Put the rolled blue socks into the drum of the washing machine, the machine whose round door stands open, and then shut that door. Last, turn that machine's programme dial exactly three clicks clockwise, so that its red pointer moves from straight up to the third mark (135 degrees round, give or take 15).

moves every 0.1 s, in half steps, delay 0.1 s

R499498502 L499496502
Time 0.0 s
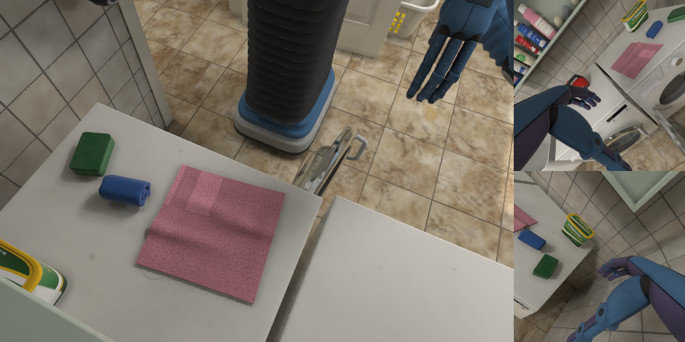C562 R392599384500600500457500410116t515473639i523611642m506611642r489611637e396645476 L575605358500600500543500590116t515527639i523389642m506389642r489388637e667641399

R507500494498498501500t500503501i500496500m500496500r500496500e499500502
R518506481496496501500t500504502i500495500m500495500r500495500e491494506
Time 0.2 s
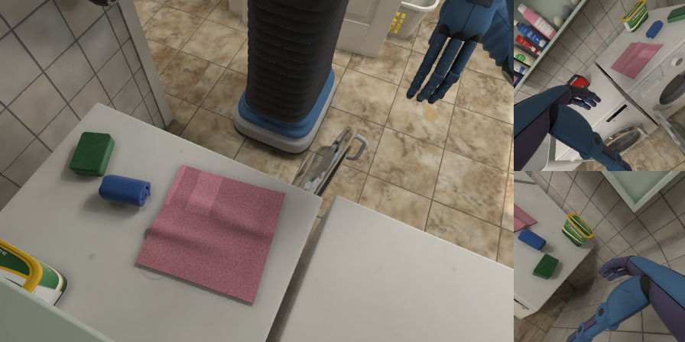C562 R392599384500600500457500410116t515473639i523611642m506611642r489611637e396645476 L575605358500600500543500590116t515527639i523389642m506389642r489388637e667641399

R535516460495494503500i500495500m500495500r500495500e485486512
R550526439493492506500t500505502i500495500m500495500r500495500e496490501
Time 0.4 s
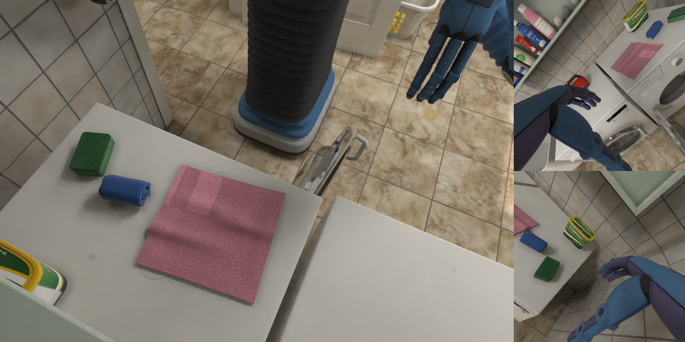C562 R395600380499600499458498409116t515476640i523606642m506607642r489607637e395644476 L575605358500600500543500590116t515527639i523389642m506389642r489388637e667641399

R562528428491490504500t500507502i500498500m500499500e520504480 L501496504
R565530425491488504500t500516504i500494501m500497500
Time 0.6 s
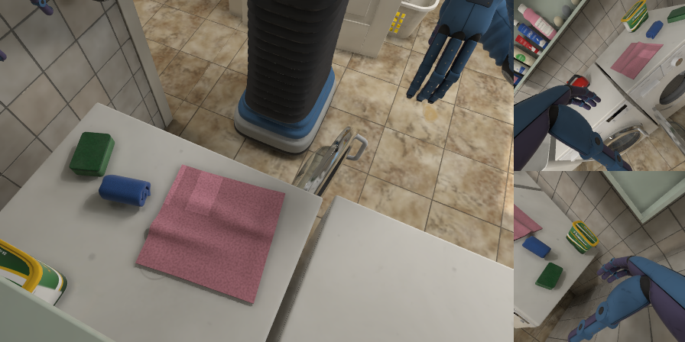C562 R401603373496600496461495408110t515479641i523603642m506604642r490604637e394642477 L575605358500600500543500590116t515527639i523389642m506389642r489388637e667641399

R567530424491488504500t499500500i500499500m500499500
R565530425491490504500t500504501i500494500m500496500
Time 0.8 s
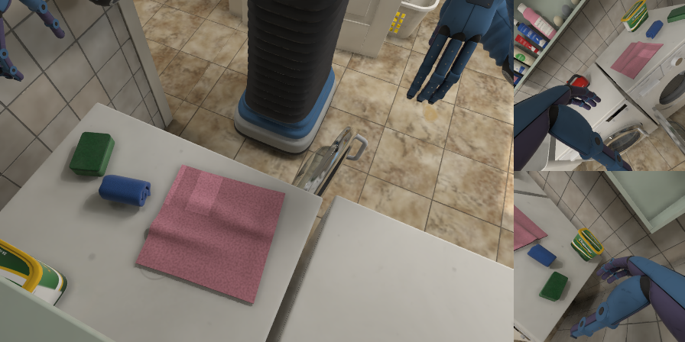C562 R408607364495600493466492406099t515488643i523601643m506603642r490603637e397643474 L576605358500600500544500590116t515527639i523389642m506389642r489388637e668641399

R565530425491490504500t500493498i500502499m500499500
R563528425489488507500
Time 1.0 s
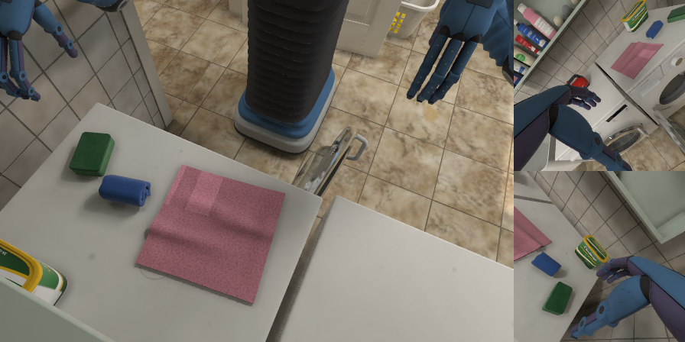C562 R414610356494599491469489406099t515486643i523599642m506601642r490603637e402645470 L576605358500600500544500590116t515527639i523389642m506389642r489388637e668641399

R562532428489488507500m500501500
R560536430491490506500i500501500
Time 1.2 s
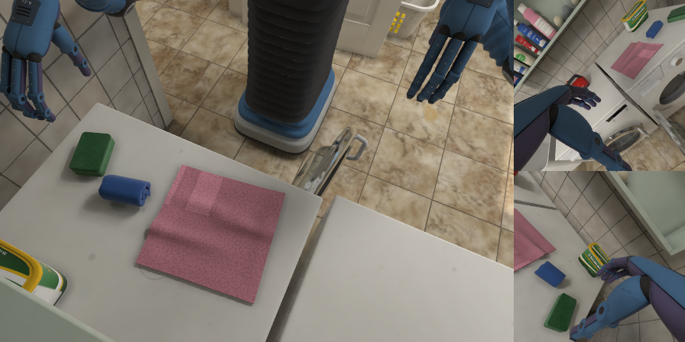C562 R421613347492599487474485405105t515482642i523602642m506601642r490603637e406646466 L576605358500600500543500590116t515527639i523389642m506389642r489388637e668641399

R557544435491490504500 L497496503
R551552441491490504500
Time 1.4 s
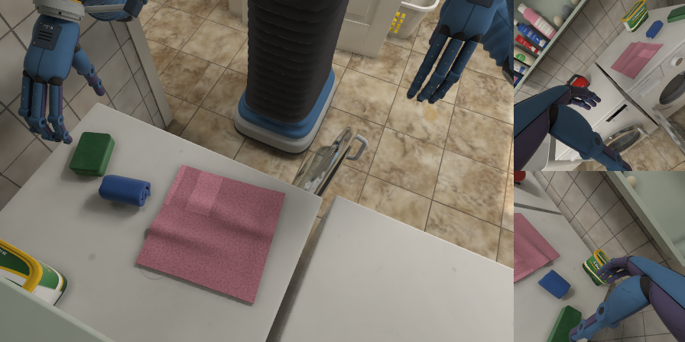C562 R428618340490598484478482404106t515481642i523602642m506602642r490603637e411647463 L576605358500600500543500590116t515527639i523389642m506389642r489388637e668641399

R542560448493492504500
R536558455493492504500
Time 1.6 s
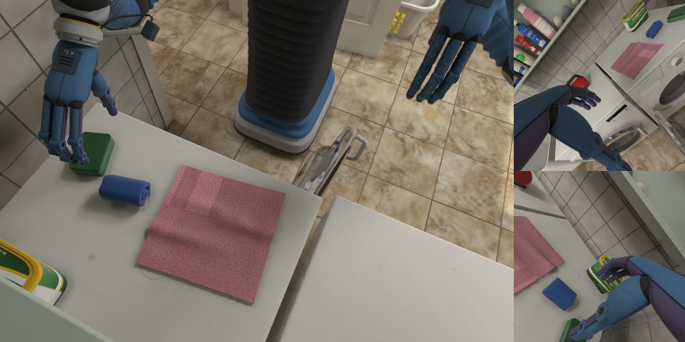C562 R433624333489598481481479404106t515481642i523602642m506602642r490603637e415650461 L575605358500600500543500590116t515527639i523389642m506389642r489388637e667641399

R526548466495494503500
R517532479494496502500e512514497
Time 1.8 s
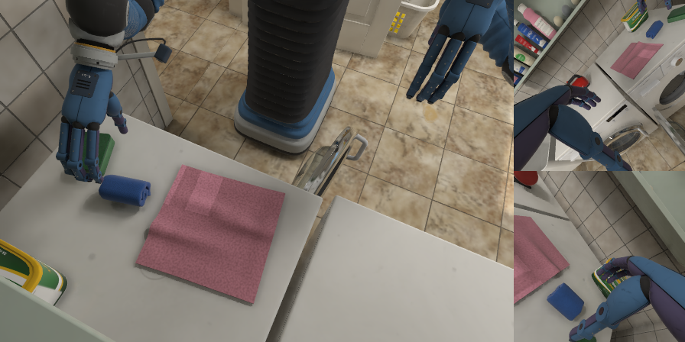C562 R436631328488597479484477404106t515481642i523602642m506602642r490603637e418653460 L575605358500600500543500590116t515527639i523389642m506389642r489388637e667641399

R510514489
hold
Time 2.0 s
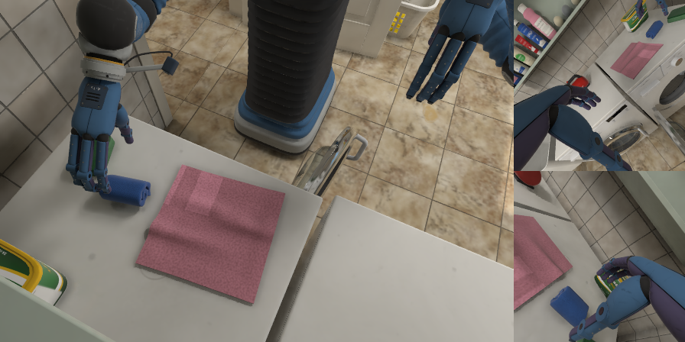C562 R438634326488597477485476404106t515481642i523602642m506602642r490603637e419655459 L575605358500600500543500590116t515527639i523389642m506389642r489388637e667641398

R501498502
hold
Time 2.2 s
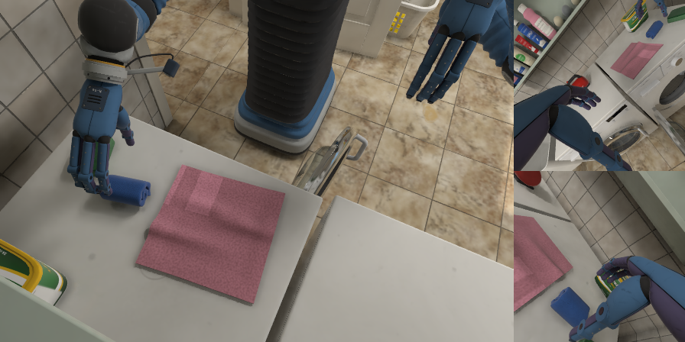C562 R438634326488597477485475404106t515481642i523602642m506602642r490603637e419655460 L575605358500600500543500590116t515527639i523389642m506389642r489388637e667641398

L501496502
hold
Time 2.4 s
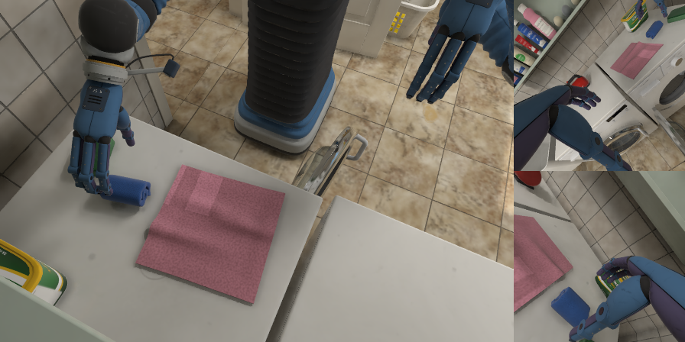C562 R438634326488597477485475404106t515481642i523602642m506602642r490603637e419655460 L575605358500600500543500590116t515527639i523389642m506389642r489388637e667641399

R499494504
R497492505
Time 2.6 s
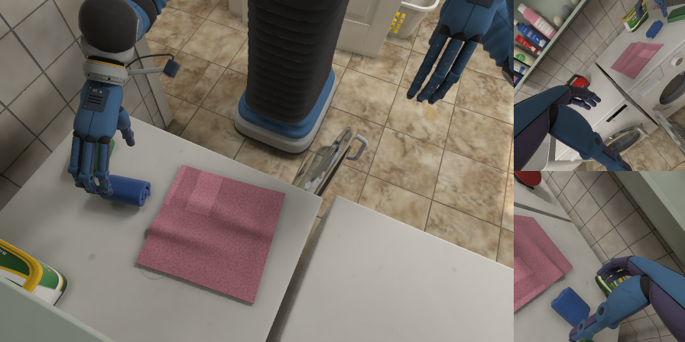C562 R438634326488597477485475404106t515481642i523602642m506602642r490603637e419655460 L576605358500600500543500590116t515527639i523389642m506389642r489388637e667641399

R497492505
hold
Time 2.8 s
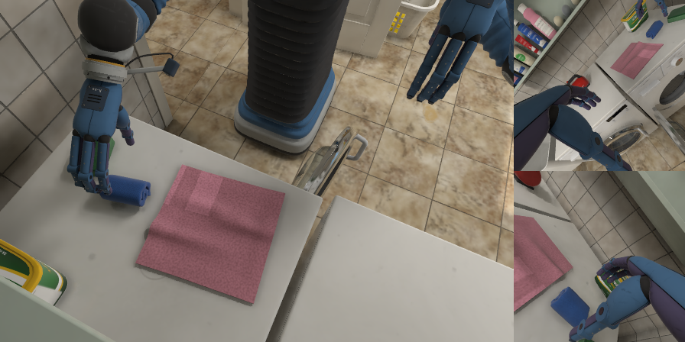C562 R438634326488597477485475404106t515481642i523602642m506602642r490603637e419655460 L576605358500600500543500590116t515527639i523389642m506389642r489388637e667641399

hold
R495530497i500499500m500499500r500499500
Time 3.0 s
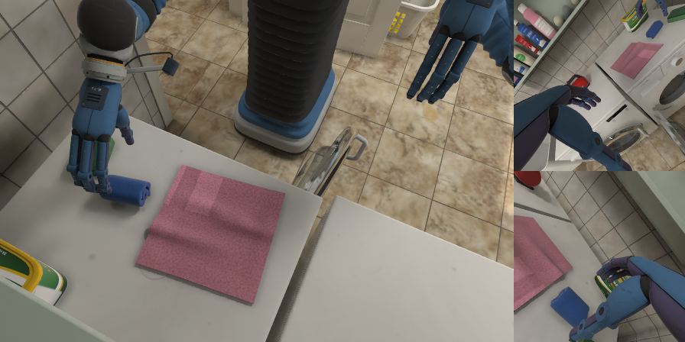C562 R438634326488597477485475404106t515481642i523602642m506602642r490603637e419655460 L576605358500600500543500590116t515527639i523389642m506389642r489388637e667641399

R492564492t500503500i500495500m500496500r500496500
R489586489t500504500i500494500m500495500r500495500
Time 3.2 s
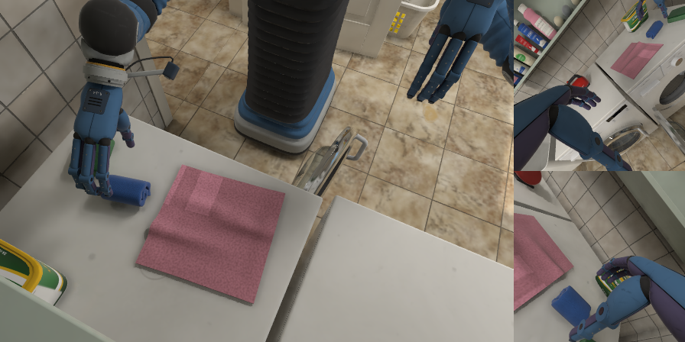C562 R438638325488597477485475404106t515481642i523602642m506601642r490603637e419656460 L576605358500600500543500590116t515527639i523389642m506389642r489388637e667641399

R489580489i500494500m500495500r500495500
R492564492t500503499i500494500m500495500r500495500
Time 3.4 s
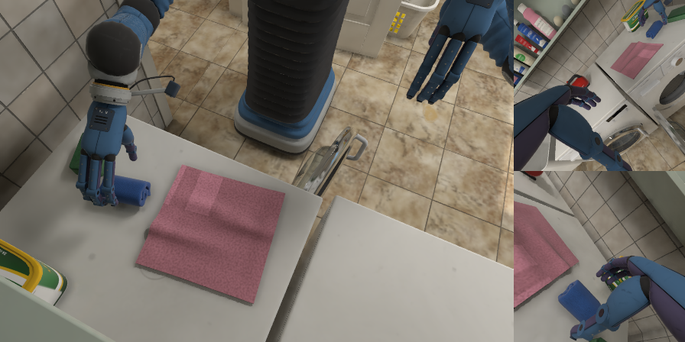C562 R436647324488597477485476404098t515484642i523597642m506598642r490599637e419661462 L576605358500600500543500590116t515527639i523389642m506389642r489388637e667641399

R495542495t500503500i500494500m500495500r500495500 L499494504
R496516499t500503502i500494500m500495500r500495500
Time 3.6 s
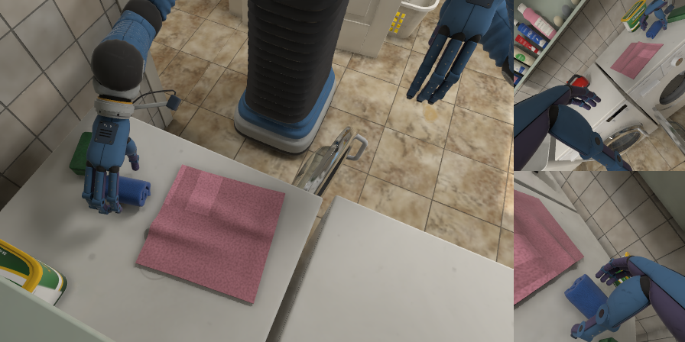C562 R436654322488597477485476404092t515486641i523593642m506595642r490596637e420665463 L576605358500600500543500590116t515527639i523389642m506389642r489388637e667641399

R499504502t500505500i500494500m500495500r500495500
Rt500503499i500495500m500495500r500495500
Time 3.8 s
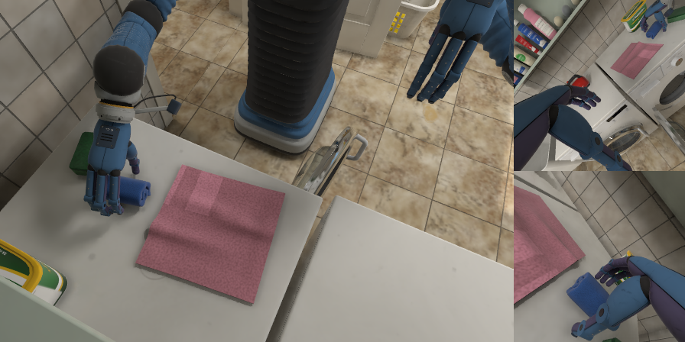C562 R435655322488597477485475404088t515488643i523589642m506591642r490592637e420666464 L576605358500600500543500590116t515527639i523389642m506389642r489388637e667641398

Rt500504499i500495500m500495500r500495500
Rt500504498i500495500m500495500r500495500
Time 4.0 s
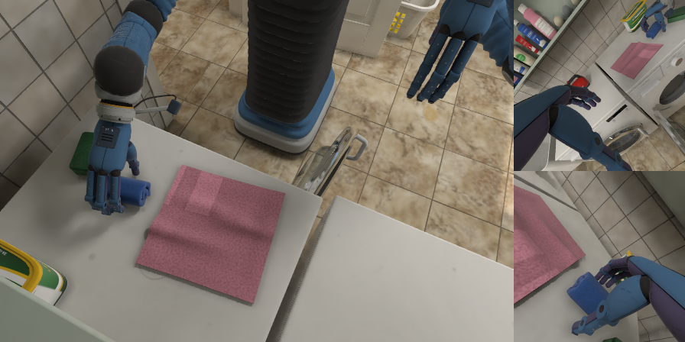C562 R435656322488597477485475404084t515488644i523586642m506588642r490589637e420666464 L576605358500600500543500590116t515527639i523389642m506389642r489388637e667641398

Rt500506499i500495500m500495500r500495500
Rt500499500i500500501m500495500r500495500
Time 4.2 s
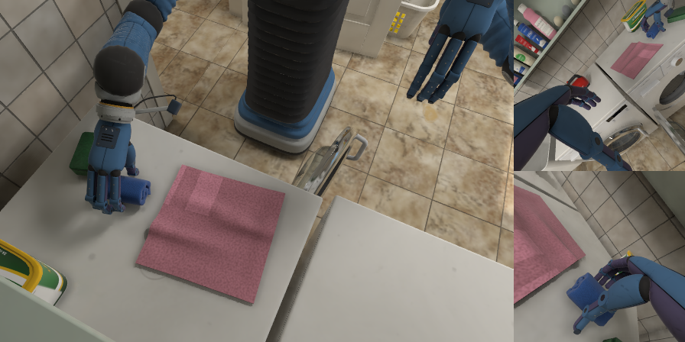C562 R435656322488597477485475404078t515491641i523584642m506585642r490586637e420666464 L576605358500600500543500590116t515527639i523389642m506389642r489388637e667641398

Rm500495500r500495500
Rt500506502i500496500m500499500r500495500
